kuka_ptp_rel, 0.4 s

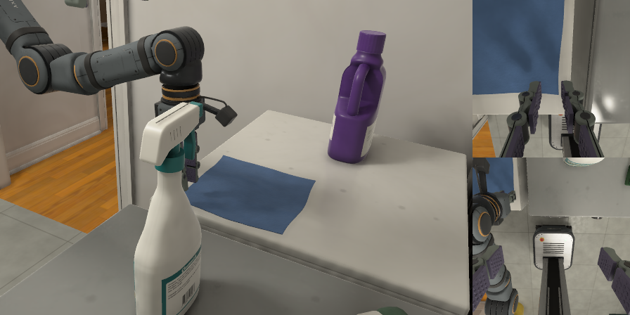R joints 110 -24 2 8 -110 25, 606 34 358, 0 0 -100, 0 -100 0, 106. L joints 44 -5 67 -4 -106 3, 631 180 51, 8 0 -100, 1 -100 0, 24. Torso joints 712. Camera 988 -409 432, -36 82 -44, 90 43 7

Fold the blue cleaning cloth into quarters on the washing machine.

R: PTP_REL {A1 0.20, A2 -0.01, A3 -0.30, A4 0.07, A5 0.13, A6 -0.01}
L: PTP_REL {A1 -0.56, A2 0.18, A3 -3.46, A4 0.18, A5 4.03, A6 0.17}
